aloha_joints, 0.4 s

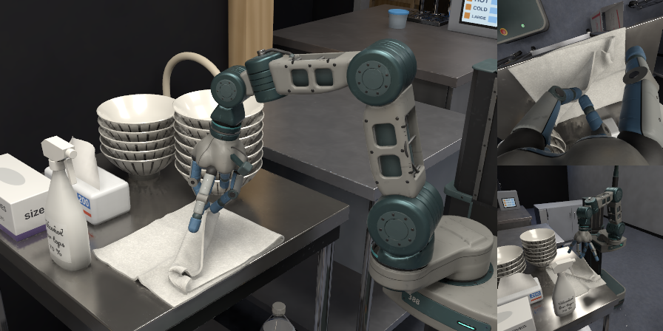R joints 12 64 8 103 -8 59 -7, 353 -407 958, 11 -15 -98, 48 -86 18, 0, tips 0 -9 159, 106 0 152, 0 9 159, -100 0 154. Torso joints 517. Camera 1116 430 1583, -65 -62 -43, -69 72 1
[0.203, 1.109, 0.134, 1.803, -0.143, 1.028, -0.120, 0.00, 0.000, -0.009, 0.159, 0.106, 0.000, 0.152, 0.000, 0.009, 0.159, -0.100, 0.000, 0.154, 0.517]

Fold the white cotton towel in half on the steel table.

[0.234, 1.020, 0.267, 1.667, -0.202, 0.830, -0.004, 0.00, 0.000, 0.022, 0.136, 0.099, 0.000, 0.155, 0.000, -0.035, 0.121, -0.098, 0.000, 0.156, 0.517]
